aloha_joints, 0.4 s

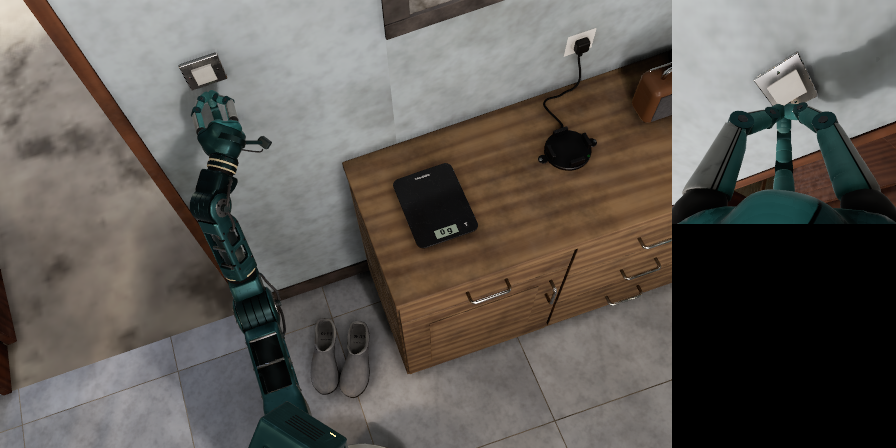R joints -1 83 68 -47 -51 -93, 813 -50 1353, 100 0 -4, -2 87 -50, 0, tips 0 -6 152, 5 3 153, -5 3 152. Torso joints 487. Camera -188 -184 2588, 45 -2 -89, -30 -95 -13
[-0.022, 1.449, 1.188, -0.825, -0.897, -1.630, 0.00, 0.000, -0.006, 0.152, 0.005, 0.003, 0.153, -0.005, 0.003, 0.152, 0.487]

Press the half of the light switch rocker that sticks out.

[-0.023, 1.425, 1.211, -0.826, -0.897, -1.629, 0.34, 0.000, 0.026, 0.128, -0.033, -0.018, 0.113, 0.032, -0.018, 0.114, 0.508]
